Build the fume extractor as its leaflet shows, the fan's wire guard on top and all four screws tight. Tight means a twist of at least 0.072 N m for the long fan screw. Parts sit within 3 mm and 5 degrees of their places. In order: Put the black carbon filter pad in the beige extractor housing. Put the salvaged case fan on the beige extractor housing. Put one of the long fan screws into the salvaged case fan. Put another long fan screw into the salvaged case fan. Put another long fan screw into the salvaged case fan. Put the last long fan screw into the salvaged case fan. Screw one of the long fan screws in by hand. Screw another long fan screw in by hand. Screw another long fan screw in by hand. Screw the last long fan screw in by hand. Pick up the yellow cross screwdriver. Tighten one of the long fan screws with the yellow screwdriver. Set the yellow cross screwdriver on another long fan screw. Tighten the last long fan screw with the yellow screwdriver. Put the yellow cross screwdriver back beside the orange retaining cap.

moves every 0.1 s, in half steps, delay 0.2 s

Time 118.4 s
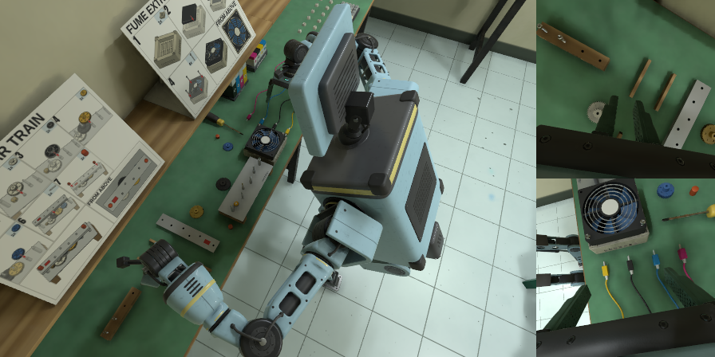C561 R510749466477586455410499544110e592721518 L410747304464593507517499598024e492709255

L452516419500486500500e489498510
L454514433500488500500e485494514
L457518448498492501500
L456520466
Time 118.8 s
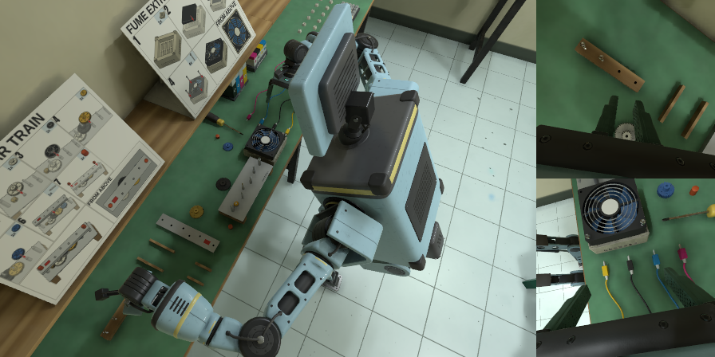C561 R510749466477586455410499544110e592721518 L398750284463593503505499600024e491709256

L459526475
L461526484
L463526484
L470520488
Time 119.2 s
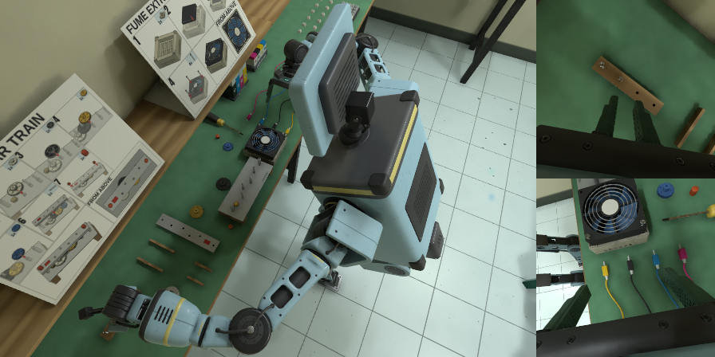C561 R510749466477586455410499544110e592721518 L389755275463593501502500600024e485708261

L478514491
L488506497
L496502500
hold
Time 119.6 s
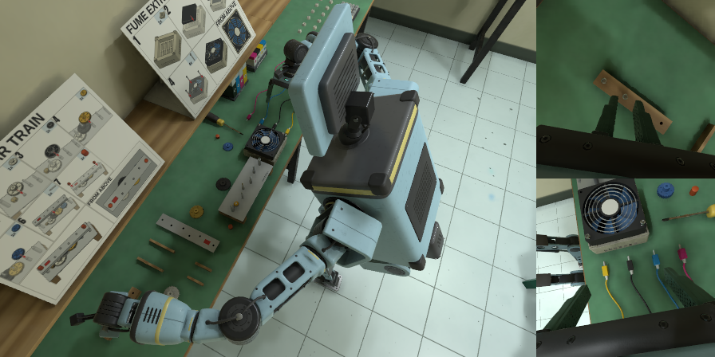C561 R510749466477586455410499544110e592721518 L382759272463593501502500600024e480708266

hold
L500504500
L497506499
L497508499
L496510500
